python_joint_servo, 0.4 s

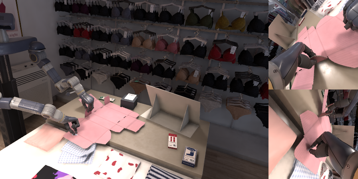R joints 15 70 -87 41 107 -42 -91, 682 -34 13, 47 0 -88, -3 100 -2, 0, tips 16 38 125, 16 57 127, 7 44 75, -10 40 66, -21 39 59. L joints 12 43 -32 76 2 -80 21, 630 167 66, 1 12 -99, -100 -5 -1, 0, tips 15 -38 124, 23 -49 125, 6 -52 125, -10 -42 56, -22 -42 51. Torso joints 610. Base. Camera 1460 -783 820, -40 82 -41, 88 46 7
right.servo_j([0.257, 1.224, -1.512, 0.724, 1.860, -0.736, -1.594])
right.gripper.move(0.000)
right.move_thumb(0.016, 0.038, 0.125)
right.move_index(0.016, 0.057, 0.127)
right.move_middle(0.007, 0.044, 0.075)
right.move_ring(-0.010, 0.040, 0.066)
right.move_little(-0.021, 0.039, 0.059)
left.servo_j([0.207, 0.752, -0.563, 1.333, 0.041, -1.404, 0.360])
left.gripper.move(0.000)
left.move_thumb(0.015, -0.038, 0.124)
left.move_index(0.023, -0.049, 0.125)
left.move_middle(0.006, -0.052, 0.125)
left.move_ring(-0.010, -0.042, 0.056)
left.move_little(-0.022, -0.042, 0.051)
torso.move(0.610)
base.move(0.000, 0.000, 0.000)

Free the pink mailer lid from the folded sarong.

right.servo_j([0.267, 1.218, -1.502, 0.705, 1.862, -0.755, -1.623])
right.move_thumb(0.015, 0.046, 0.125)
right.move_index(0.018, 0.048, 0.125)
right.move_middle(0.006, 0.044, 0.075)
right.move_little(-0.020, 0.039, 0.060)
left.servo_j([0.206, 0.753, -0.563, 1.331, 0.041, -1.404, 0.361])
left.move_thumb(0.020, -0.067, 0.111)
left.move_index(0.019, -0.033, 0.117)
left.move_middle(0.005, -0.039, 0.118)
left.move_ring(-0.011, -0.042, 0.057)
left.move_little(-0.021, -0.041, 0.052)
